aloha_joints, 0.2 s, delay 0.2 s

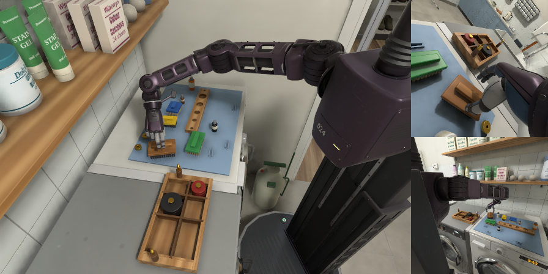R joints 70 53 -90 51 130 -72 -99, 511 -338 932, 0 0 -100, 13 99 0, 60, tips 13 3 104, 20 76 106, 5 76 106, -8 34 55, -18 33 50. Torso joints 757. Base. Camera 520 323 1603, -18 -67 -72, -96 27 -1
[1.229, 0.931, -1.570, 0.885, 2.268, -1.252, -1.722, 0.75, 0.013, 0.003, 0.104, 0.020, 0.076, 0.106, 0.005, 0.076, 0.106, -0.008, 0.034, 0.055, -0.018, 0.033, 0.050, 0.757, 0.000, 0.000, 0.000]

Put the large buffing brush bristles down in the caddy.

[1.209, 0.908, -1.562, 0.839, 2.272, -1.255, -1.750, 0.44, 0.013, 0.016, 0.104, 0.020, 0.064, 0.106, 0.005, 0.063, 0.106, -0.009, 0.034, 0.054, -0.018, 0.033, 0.050, 0.757, 0.000, 0.000, 0.000]
